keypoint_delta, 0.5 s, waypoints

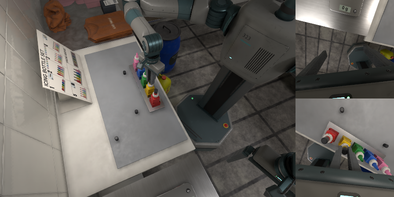R 27 718 516, 0 100 0, -70 0 71, 19. L 343 579 40, 0 100 0, -69 0 73, 128. Base. Camera 876, 2 87 49, 100 -2 0

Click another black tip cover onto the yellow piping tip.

R500500500518500482482500519 L500499501500501499500501499 B500500500
